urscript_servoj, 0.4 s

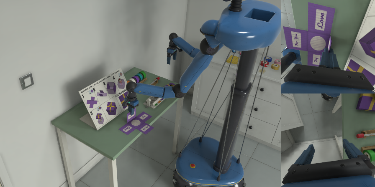R joints 7 24 85 0 -110 -7, 572 -276 142, 0 0 -100, 0 100 0, 94. L joints 31 19 81 1 -99 -129, 488 461 73, 2 0 -100, 99 -13 2, 5. Torso joints 744. Base. Camera -446 1758 1356, 45 -68 -57, -83 -56 1
servoj([0.1224, 0.4270, 1.4902, -0.0003, -1.9173, -0.1224]) # right
rq_move(0) # right
servoj([0.5481, 0.3305, 1.4198, 0.0150, -1.7318, -2.2463]) # left
rq_move(242) # left
set_torso([0.744])
set_base([0.000, 0.000, 0.0000])

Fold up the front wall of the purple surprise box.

servoj([0.1224, 0.4264, 1.4913, -0.0001, -1.9178, -0.1224]) # right
servoj([0.5317, 0.3535, 1.3845, -0.0102, -1.7473, -2.2516]) # left
rq_move(133) # left
set_base([0.000, 0.000, -0.0002])
